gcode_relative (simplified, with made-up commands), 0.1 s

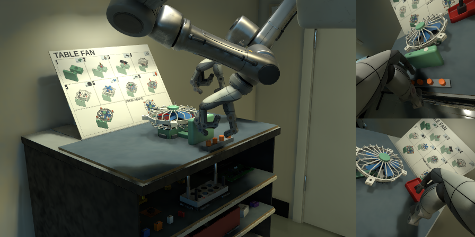R 647 -196 113, 0 1 -100, 79 61 1, 22, tips 15 24 122, 17 78 123, 7 47 80, -11 44 71. L 450 -32 44, 1 0 -100, -80 -60 -1, 26, tips 15 -21 123, 17 -79 124, 7 -47 80, -11 -44 71. Camera -245 675 346, 75 -62 -25, -64 -77 -2

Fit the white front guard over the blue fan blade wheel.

T1 G91 G1 X0.0 Y0.0 Z0.0 A0.0 B0.0 C0.0 S22.6
T2 G91 G1 X0.3 Y-0.2 Z-4.1 A0.0 B0.0 C0.0 S15.3
T2 M100 (thumb) 0.6 -1.9 0.0
T2 M100 (index) 0.6 1.3 0.0
